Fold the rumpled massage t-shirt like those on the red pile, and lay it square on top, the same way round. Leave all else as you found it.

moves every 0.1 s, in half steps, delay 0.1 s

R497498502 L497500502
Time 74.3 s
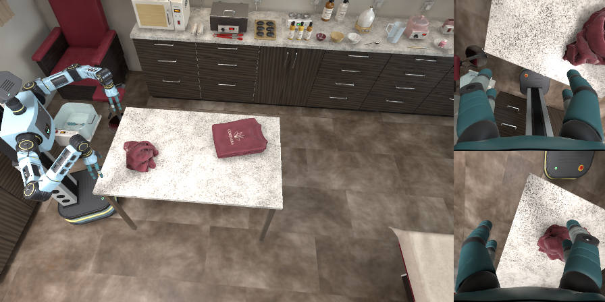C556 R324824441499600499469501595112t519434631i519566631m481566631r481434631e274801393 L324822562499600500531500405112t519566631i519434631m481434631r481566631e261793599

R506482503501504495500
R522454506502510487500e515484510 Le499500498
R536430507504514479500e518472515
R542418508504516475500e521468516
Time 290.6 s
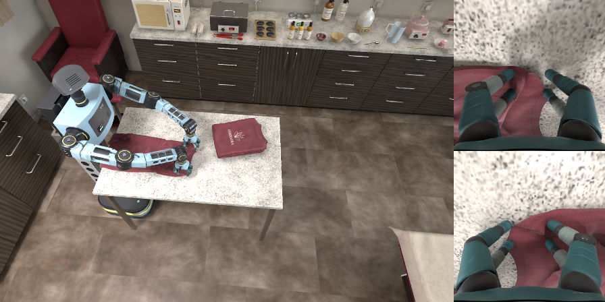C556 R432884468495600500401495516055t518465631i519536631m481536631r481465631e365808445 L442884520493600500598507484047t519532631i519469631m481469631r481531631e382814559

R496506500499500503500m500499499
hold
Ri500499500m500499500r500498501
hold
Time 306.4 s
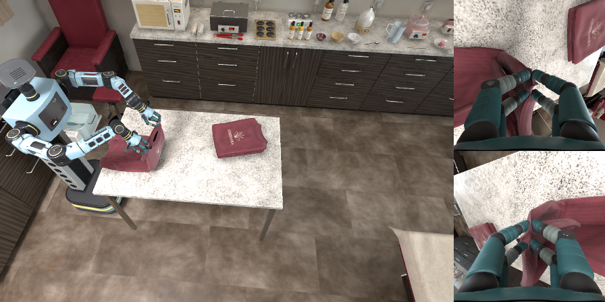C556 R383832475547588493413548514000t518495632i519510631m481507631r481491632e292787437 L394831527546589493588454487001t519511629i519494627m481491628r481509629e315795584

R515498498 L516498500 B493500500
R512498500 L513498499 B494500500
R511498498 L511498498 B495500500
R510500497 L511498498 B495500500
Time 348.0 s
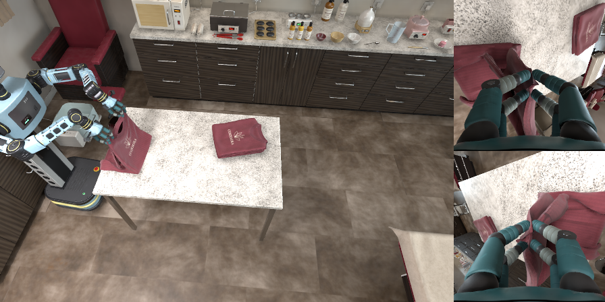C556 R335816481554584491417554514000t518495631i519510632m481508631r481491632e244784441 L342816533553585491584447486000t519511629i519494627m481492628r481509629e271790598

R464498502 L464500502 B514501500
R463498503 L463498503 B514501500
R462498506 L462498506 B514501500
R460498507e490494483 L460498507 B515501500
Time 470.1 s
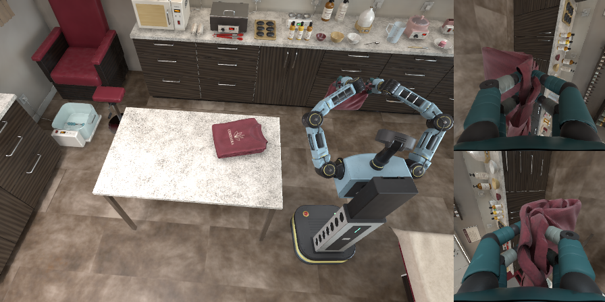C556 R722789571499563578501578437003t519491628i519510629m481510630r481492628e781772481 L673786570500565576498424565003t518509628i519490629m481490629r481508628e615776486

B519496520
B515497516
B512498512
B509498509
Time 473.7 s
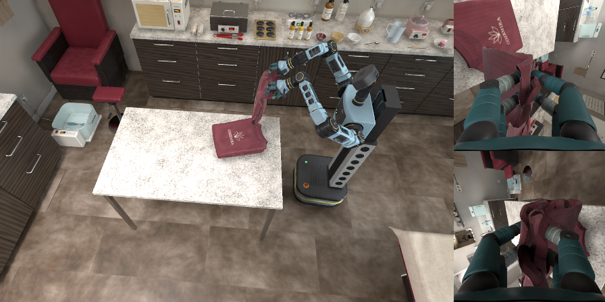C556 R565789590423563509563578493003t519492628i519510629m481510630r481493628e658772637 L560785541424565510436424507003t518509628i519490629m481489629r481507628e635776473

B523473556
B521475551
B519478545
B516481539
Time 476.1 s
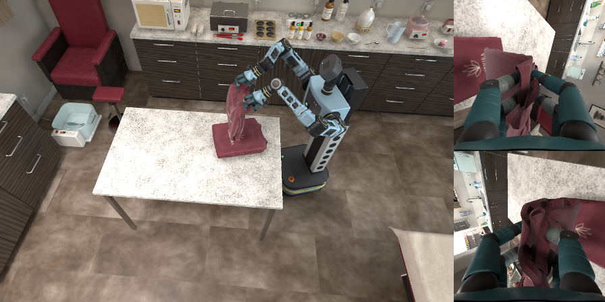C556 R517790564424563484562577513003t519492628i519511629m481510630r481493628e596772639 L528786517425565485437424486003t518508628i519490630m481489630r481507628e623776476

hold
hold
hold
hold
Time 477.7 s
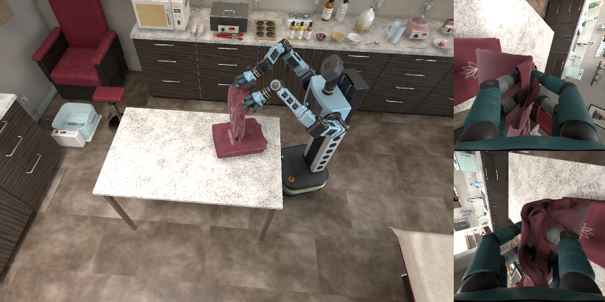C556 R516791563424562484561578513003t519492628i519511629m481510630r481493628e594773638 L526787515425564485438423486003t518508628i519490630m481489630r481507628e621777476

R462518487500500504500 L468518484499500505500
R460520486499500505500 L465520483499500505500
R456520484500500507500 L461522485499500505500
R455522482500500507500 L459522485500500507500
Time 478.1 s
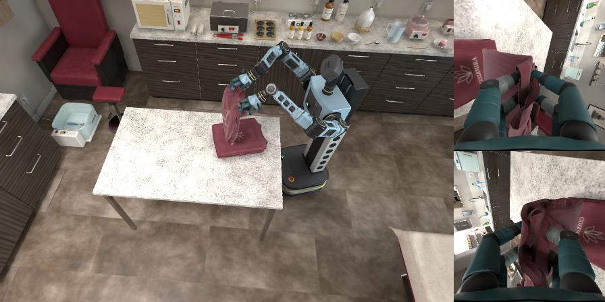C556 R508794560422560484559580513003t519492628i519511629m481510630r481493628e590776633 L519791512423562484440421487003t518508628i519490630m481489630r481507628e619780476

R454524480499500505500 L459524485
R455522482499500505500 L458522483500500507500
R455522482499500505500 L458522483
R456520484500500507500 L460520484499500505500
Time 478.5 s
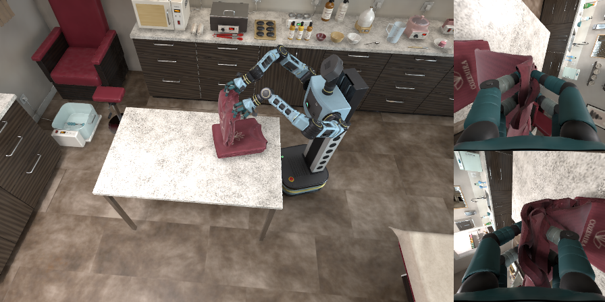C556 R500798557421559484557581512003t519492628i519511629m481510630r481493628e588778629 L512795510421560484442420487003t518508628i519490630m481489630r481507628e616783477

R458522483500500507500 L461520485499500505500
R460520484 L464518486499500505500
R464518486499500505500 L468518489499500505500
R470516488 L473514490
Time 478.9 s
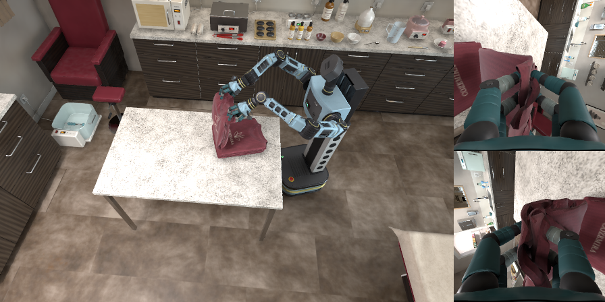C556 R492802554419556484555583512003t519492628i519511629m481510630r481493628e585782623 L504799507420558484444418488003t518508628i519490630m481489630r481507628e613786480

R473512490500500504500 L479510491500500504500
R484508493500500504500 L487506494
hold
hold
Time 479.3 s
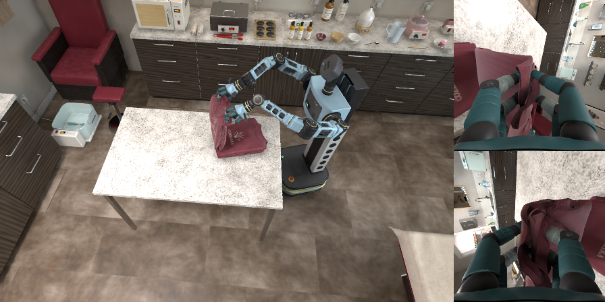C556 R488804553418555484554584512003t519492628i519510629m481510630r481493628e584784620 L501800506419556484445417488003t518509628i519490630m481489630r481507628e612788481

hold
hold
hold
L503498501
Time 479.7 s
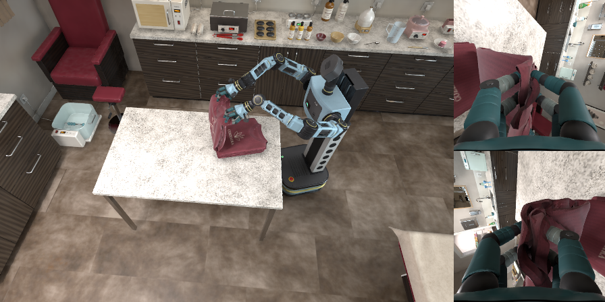C556 R488804553418554484553584511003t519492628i519510629m481510630r481493628e584784620 L501800506419556484445417488003t518509628i519490630m481489630r481507628e612788481

hold
hold
hold
hold
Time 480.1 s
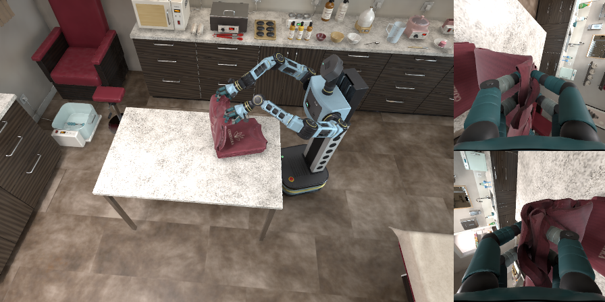C556 R488804553418554484553584511003t519492628i519510629m481510630r481493628e584784620 L501800506419556484445417488003t518509628i519490630m481489630r481507628e612788481

hold
hold
hold
hold
hold
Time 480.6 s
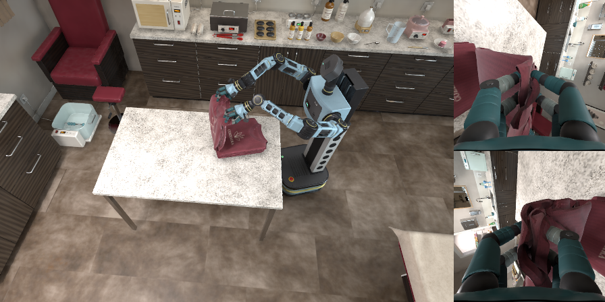C556 R488804553418554484553584511003t519492628i519510629m481510630r481493628e584784620 L501800506419556484445417488003t518509628i519490630m481489630r481507628e612788481

hold
R496504498 L501504497
R493510495 L497512495
R488518491 L495522491
R490522490 L494528490
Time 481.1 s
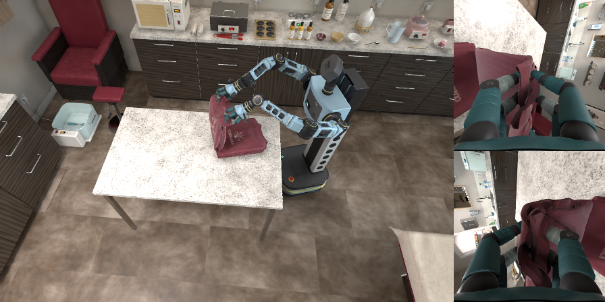C556 R487805552418554484553584511003t519492628i519510629m481510630r481493628e583785618 L501801505419556484445417488003t518509628i519490630m481489630r481507628e611789480

R493526492 L498532492499500503500
R497532495 L502532496
R504538500 L510536501
R512542505 L514540504
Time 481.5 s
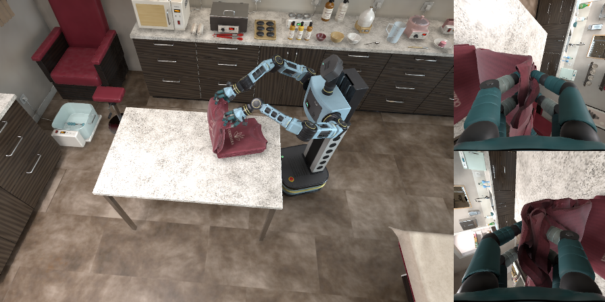C556 R485810550418554484553584511003t519492628i519510629m481510630r481493628e582787617 L500807504418555484446417488003t518509628i519490630m481489630r481507628e611791478

R518544508e498502520 L519544505
R524544509499500503500 L523542508
R527540510 L527540507
R531536510 L529538506
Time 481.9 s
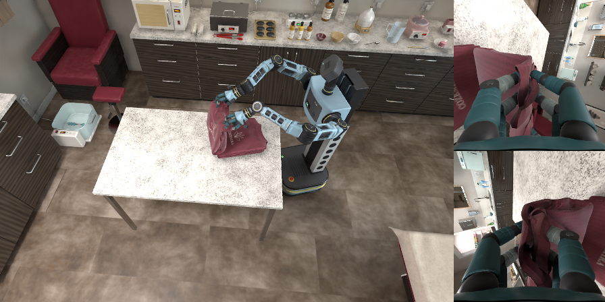C556 R488817551417553484552585511003t519492628i519510629m481510630r481493628e582787622 L502814505418555484446416488003t518509628i519490630m481489630r481507628e613792474

R533534509 L532536507
R533532509 L532532507
R532530507 L532530507500500500500e512502484
R532528507 L532526507
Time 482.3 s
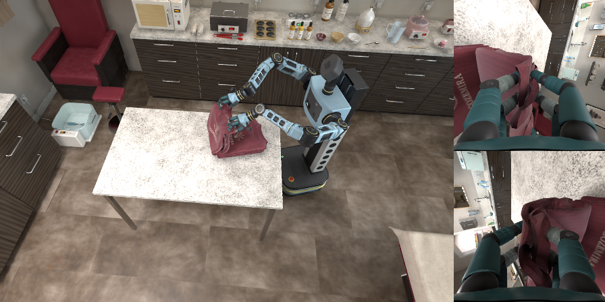C556 R493823553417553484552585511003t519492628i519510629m481510630r481493628e582787626 L507820506418555484447416488003t518509628i519490630m481489630r481507628e614794471

R532524507 L530524508
R532520507 L529522506
R529516506 L526520506500500500500
R525514504 L523516503
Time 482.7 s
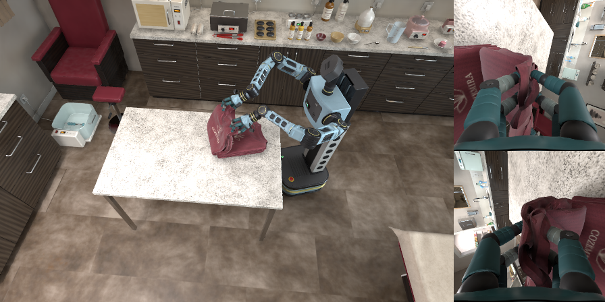C556 R498827554417553484552585511003t519492628i519510629m481510630r481493628e583787629 L512825507418555484447416488003t518509628i519490630m481489630r481507628e616794468

L517510502
R508504502
hold
L503498501
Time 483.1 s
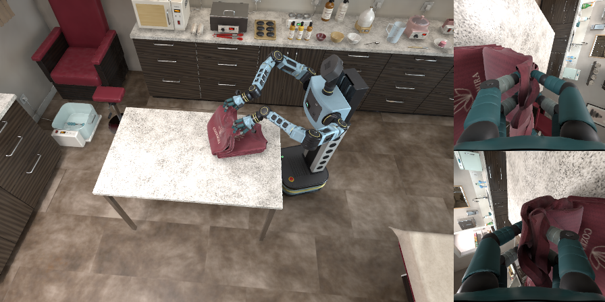C556 R500829554417553484552585511003t519492628i519510629m481510630r481493628e583787630 L514826507418554484447416488003t518509628i519490630m481489630r481507628e617794467

hold
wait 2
R513506502e502496499 L511506503
R521516504e502496503 L519516505501500502500
R532524507 L531526505
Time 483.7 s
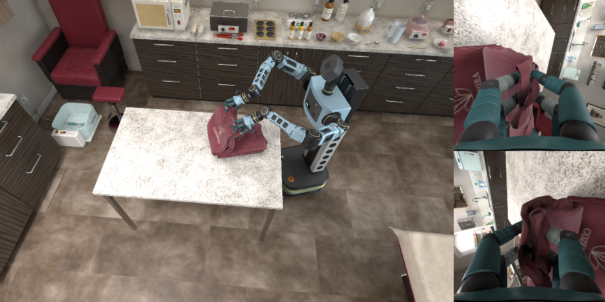C556 R501830554417553484552585511003t519492628i519510629m481510630r481493628e583786630 L515827508418555484447416488003t518509628i519490630m481489630r481507628e617794467

R539530507501500502500 L536532507
R543534510 L543538510
R545536511 L545542511
R548540511 L548544511
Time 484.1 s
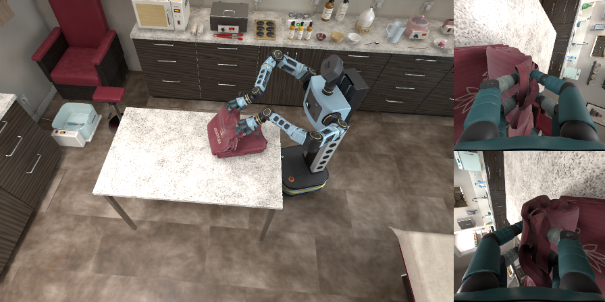C556 R507835555416553484551585511003t519492628i519510629m481510630r481493628e583787633 L521833509417554484447416488002t518509628i519490630m481489630r481507628e619796464

R552544509498500501500 L550548510498500501500
R553548511 L552550509e506512487
R554552510 L554552510
R555552512501500502500e497510506 L555552512501500502500
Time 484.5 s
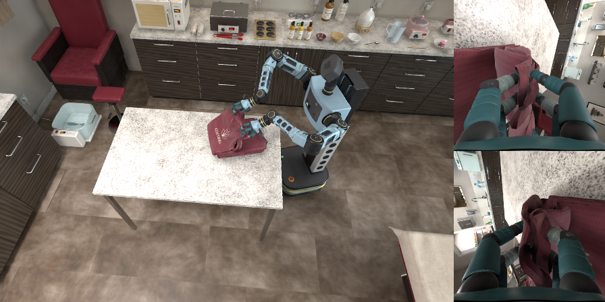C556 R514841557416552483551585510003t519492628i519510629m481510630r481493628e583788636 L528840510417553484448415489003t518509628i519490630m481489630r481507628e620798461

R558554513e496512505 L556554514
R556552514e495512503 L556554514
R556552514 L554552513
R555550512 L553552511500500500500
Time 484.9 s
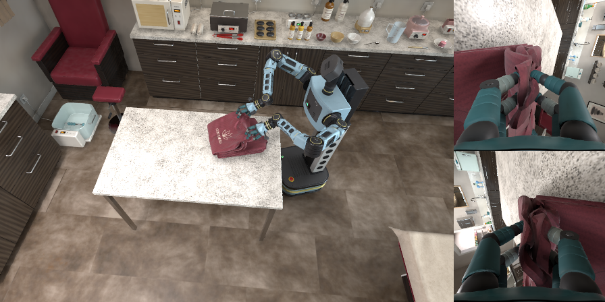C556 R524851559416551483550586511003t519492628i519510629m481510630r481493628e582791637 L538850512416552484449415488002t518509628i519490630m481489630r481507628e621802459

R554548513501500502500 L550552510
R551546512 L548550511
R547544510 L546550512501500502500
R543540507e492516491 L544546512e493520504
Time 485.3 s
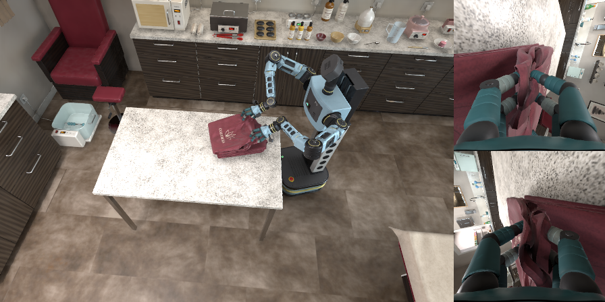C556 R533860561415551483549586511002t519492628i519510629m481510630r481493628e581794637 L546859514416552484449415489002t518509628i519490630m481489630r481507628e620806458

R541536506e492514491 L540542509
R535532508e493514492 L536536507
R530528508e494512494 L532530507
R520520507 L521520504
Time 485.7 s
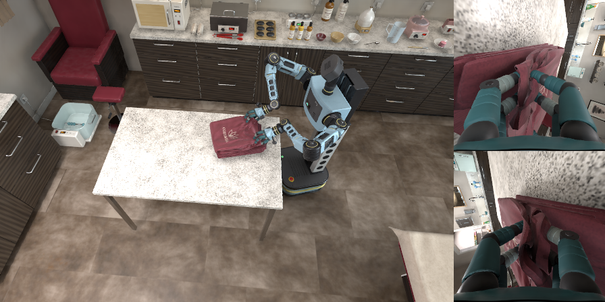C556 R539866562415550484549586511002t519492628i519510629m481510630r481493628e580797636 L552866516416552484450414488003t518509628i519490630m481489630r481507628e619809459

R511510503500500500500 Lt500485493
L505504501498500501500
hold
hold
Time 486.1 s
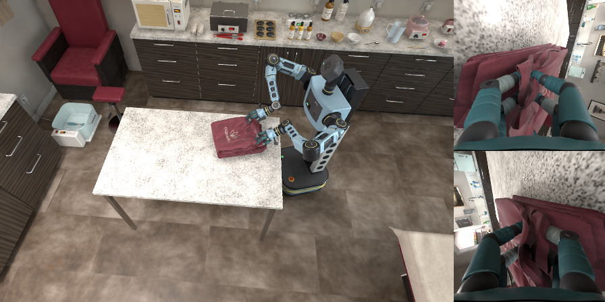C556 R541868563415550483549586511002t519492628i519510629m481510630r481493628e580797636 L554867516416552484449415488002t518509628i519490630m481489630r481507628e619809459

Li500527483
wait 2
R500494500 L500496500t501485493
R497488499t499509496i500480490m500480489r500516492 L499488498500500500500t501491496i500519489m500520489r500484491
R497482499500500500500t499497501i500497498m500496498r500500499 L497482499t501502501i500503498m500504498r500500499
